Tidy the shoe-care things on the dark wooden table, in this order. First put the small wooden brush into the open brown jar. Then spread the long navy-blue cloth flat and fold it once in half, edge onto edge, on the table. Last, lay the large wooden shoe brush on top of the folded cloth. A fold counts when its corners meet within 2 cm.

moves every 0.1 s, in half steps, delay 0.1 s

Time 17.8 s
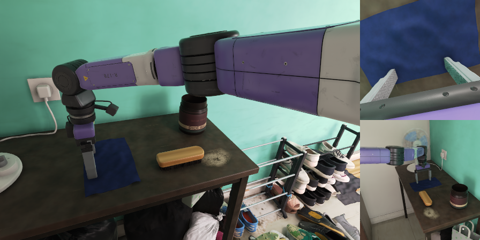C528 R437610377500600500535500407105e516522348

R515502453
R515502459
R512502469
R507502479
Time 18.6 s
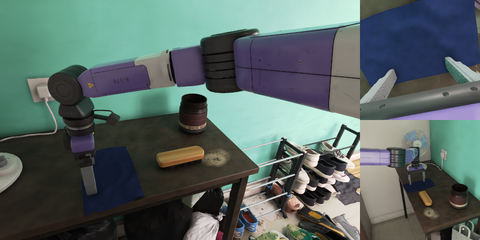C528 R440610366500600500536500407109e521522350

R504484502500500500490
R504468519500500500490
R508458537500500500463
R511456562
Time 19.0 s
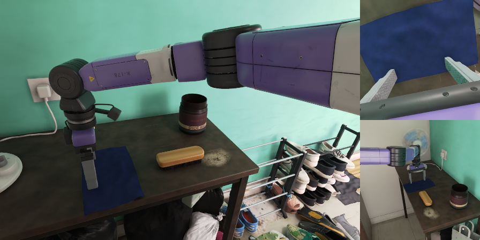C528 R441605370500600500536500407098e522519351

R513460578500500500460
R515464582502500500473
R515468576502500500482
R511476558
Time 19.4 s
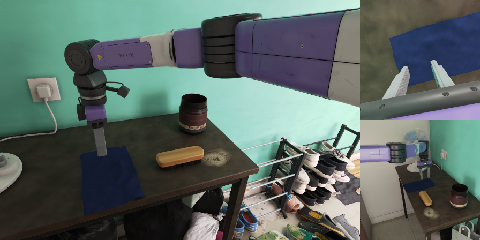C528 R444597387500600500537500407040e520515351

R506482535
R502490516
hold
hold
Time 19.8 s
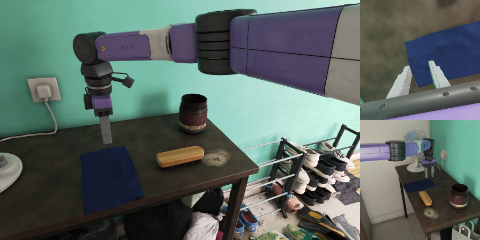C528 R445595392500600500536500407040e518514350

hold
R498508500500498500500
R494520499
R488536497500496498500
R486546496500494498500
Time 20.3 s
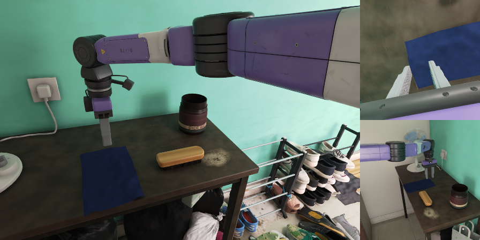C528 R444599393500600500538500407040e514517348

R488546497502496500500
R494534499
R498522498
R500512498
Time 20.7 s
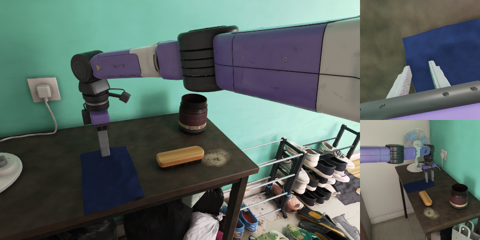C528 R442609392500600500540500408040e510521346

hold
hold
hold
R500498500
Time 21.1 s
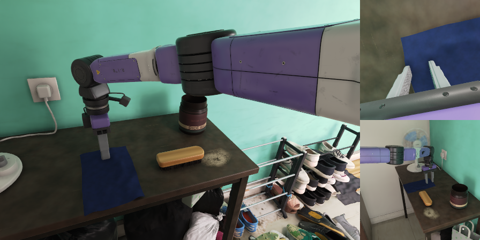C528 R442610392500600501540500408040e511522346

hold
R500502498
R502506498
R502508498
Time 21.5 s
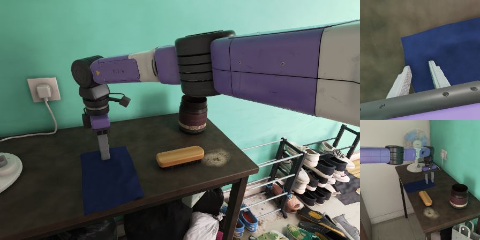C528 R441610392500600501540501408040e510522345

hold
R502506498
R502506498500500500492
R502504498
R502504496500500500490
hold
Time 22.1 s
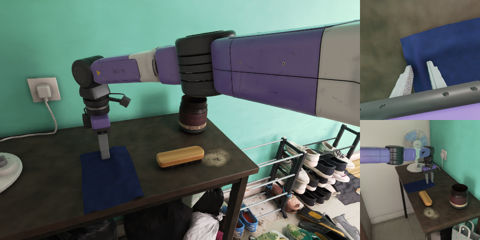C528 R442610392500600500540500408029e511522346

R503504494500500500494
hold
R503504494498500498496
hold
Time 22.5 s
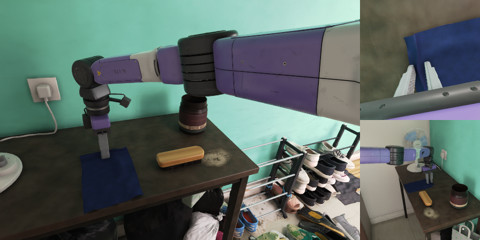C528 R442610392500600501540501408019e511522346

R503504494500498500494
R505504493
R505504495500500500496
R503504494
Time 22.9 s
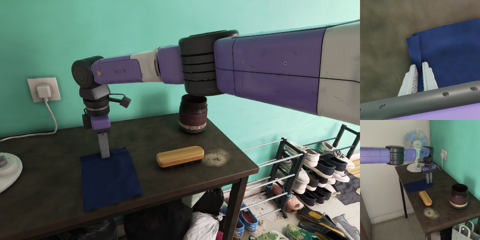C528 R442610391500600501541501409009e512522346

R503504494498500500497
R503504494
R503504494500500500495
R503504492
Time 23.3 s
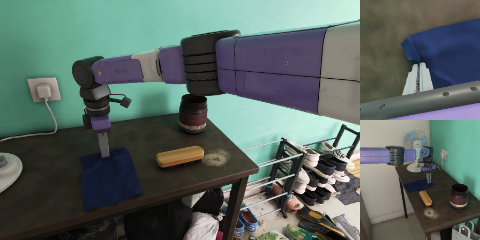C528 R442610391500600500540500409002e513522347

hold
R503506494
hold
hold
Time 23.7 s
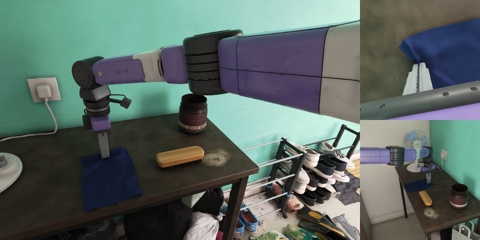C528 R442610390500600501540501409002e514522347

hold
R503498492502500500500
R505490491504500500500
R505474489510500503500
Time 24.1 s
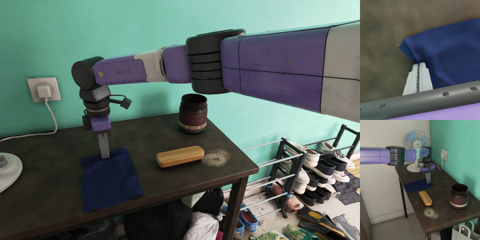C528 R443610389499600502540502409002e516521348

R508458485513500506500
R510452479515500508500
R511454471517500508500
R516460464519500508500
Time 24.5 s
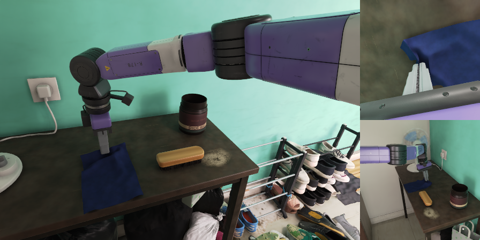C528 R445601385494599515540516410002e529514354

R519466458517500508500
R519474454515500508500
R519480456515500506500
R514484465511500505500
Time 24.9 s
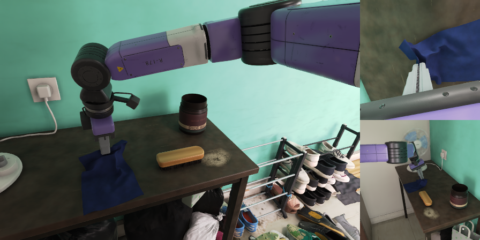C528 R449595375488595528539530413002e540509356

R509488479506500503500
R505494491502500500500
hold
hold
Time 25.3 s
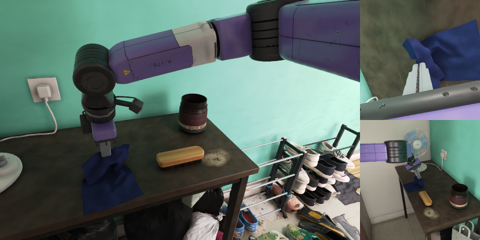C528 R450594373487594530538533414002e541508356

hold
hold
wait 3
R503500490504500502500
R508504481508500503500
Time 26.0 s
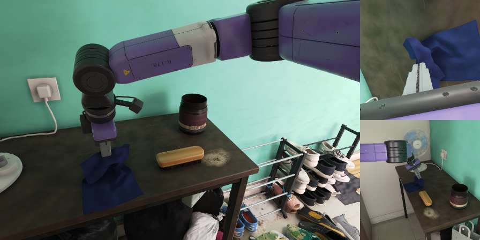C528 R450594372487594531538533414002e542508356

R514508469510502503500
R517510460511502505500
R519512454515500506500
R520514452515500506500
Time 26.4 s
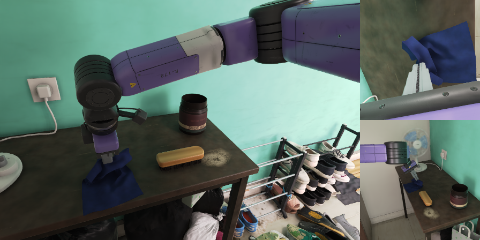C528 R453596365484591538536541416002e544510356

R517516456511500505500
R516518464508500503500
R513522471
R511524477
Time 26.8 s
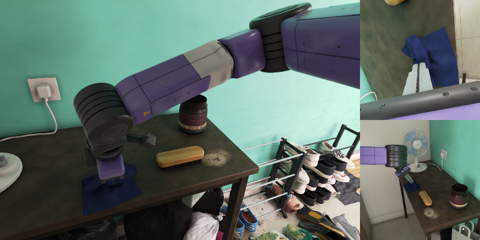C528 R457601356481587545535549420002e545514356

R509524479
R508522481
R508518485
R505510491502500500524
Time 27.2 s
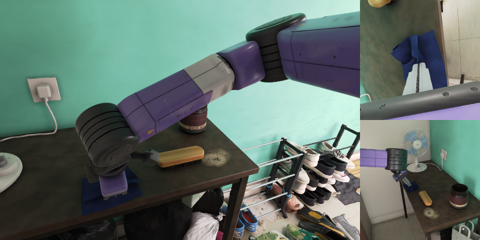C528 R459607352481587545535549420002e544518355

R501502494
R500498496500500500500
hold
hold
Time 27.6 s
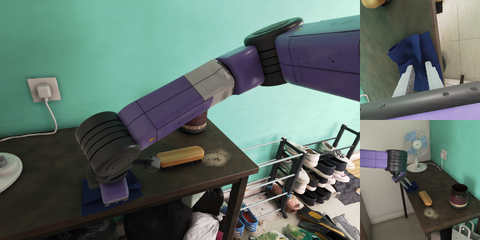C528 R459607351481587546535549420026e544518355

hold
hold
R500490500496496498500
R500478500493492493509
R500464502489482487500
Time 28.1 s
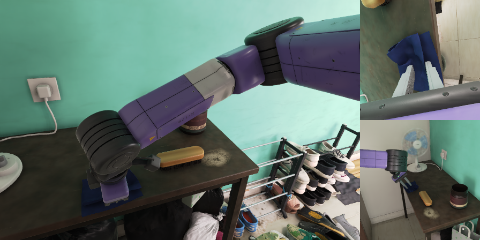C528 R459606351482588543537547420026e544516356

R498458504486470482517
R495464511486456480500
R490476515488442481510
R490488519488436481500
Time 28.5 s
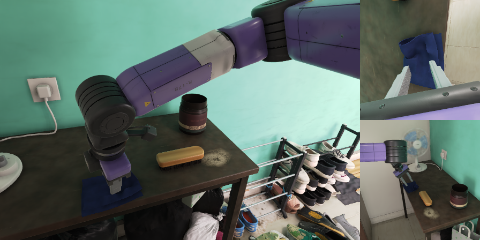C528 R458599353484594530564533431052e545503357

R490494521490432481510e500474500
R490496521490430483500
R492496519490430483509
R491496521490430481500
